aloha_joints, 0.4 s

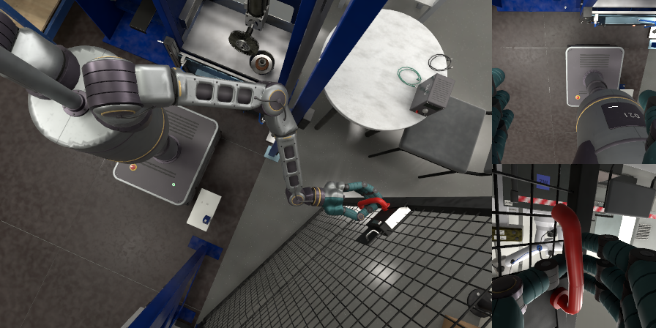R joints 57 99 -70 73 27 -69 -42, 110 -1141 332, 30 -95 -12, 94 32 -12, 9, tips 0 -20 231, 37 18 235, 0 17 235, -37 18 235. L joints -76 -7 -60 143 -34 51 130, 354 188 706, 0 0 -100, 0 -100 0, 202, tips 0 120 232, 37 -117 235, 0 -117 235, -37 -117 235. Torso joints 281. Camera -96 -615 1538, 12 4 -99, 39 -92 1
[-1.322, -0.130, -1.053, 2.503, -0.589, 0.898, 2.267, 1.00, 0.000, 0.120, 0.232, 0.037, -0.117, 0.235, 0.000, -0.117, 0.235, -0.037, -0.117, 0.235, 0.998, 1.734, -1.230, 1.277, 0.477, -1.196, -0.737, 0.05, 0.000, -0.020, 0.231, 0.037, 0.018, 0.235, 0.000, 0.017, 0.235, -0.037, 0.018, 0.235, 0.281]

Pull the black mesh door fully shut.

[-1.321, -0.130, -1.054, 2.503, -0.589, 0.898, 2.266, 1.00, 0.000, 0.120, 0.232, 0.037, -0.117, 0.234, 0.000, -0.117, 0.234, -0.037, -0.117, 0.234, 0.936, 1.740, -1.208, 1.384, 0.498, -1.248, -0.738, 0.05, 0.000, -0.021, 0.232, 0.037, 0.018, 0.235, 0.000, 0.018, 0.235, -0.037, 0.018, 0.235, 0.281]
